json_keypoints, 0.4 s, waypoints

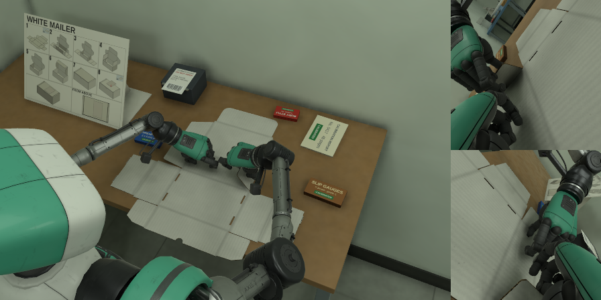R 588 -48 30, 24 14 -96, -2 99 14, 29, tips 15 16 107, 16 76 108, 6 45 75, -10 40 66, -21 39 60. L 588 70 4, 25 -14 -96, -2 99 -15, 28, tips 15 -17 106, 16 -76 108, 6 -43 74, -10 -40 66, -22 -39 60. Base. Camera -136 -429 1094, 56 33 -76, 44 -90 -6
{"right": {"points": [560.2, -64.4, 145.4, 588.8, -72.3, 26.5, 588.0, -23.7, 33.2], "thumb": [15.5, 16.4, 106.6], "index": [16.1, 76.2, 107.7], "middle": [6.0, 44.7, 74.6], "ring": [-9.7, 40.4, 66.3], "little": [-21.4, 39.3, 59.6]}, "left": {"points": [557.3, 86.2, 118.6, 587.1, 93.5, 0.2, 588.1, 46.4, 7.1], "thumb": [15.4, -17.2, 106.4], "index": [16.2, -76.3, 107.7], "middle": [6.1, -43.5, 74.4], "ring": [-9.9, -40.3, 65.9], "little": [-21.6, -39.3, 59.7]}, "base": [0.0, 0.0, 0.000]}

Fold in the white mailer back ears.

{"right": {"points": [560.8, -66.0, 117.0, 589.1, -73.5, -1.7, 588.3, -26.3, 4.6], "thumb": [16.0, 17.3, 106.1], "index": [16.0, 76.3, 107.7], "middle": [5.8, 43.8, 74.8], "ring": [-9.7, 40.4, 66.4], "little": [-21.1, 38.7, 58.9]}, "left": {"points": [556.8, 107.6, 130.9, 586.2, 115.0, 12.3, 587.3, 66.9, 19.5], "thumb": [17.5, -16.2, 107.4], "index": [16.1, -76.0, 107.2], "middle": [6.1, -43.7, 73.7], "little": [-21.4, -39.3, 59.8]}, "base": [-0.1, 0.2, 0.000]}
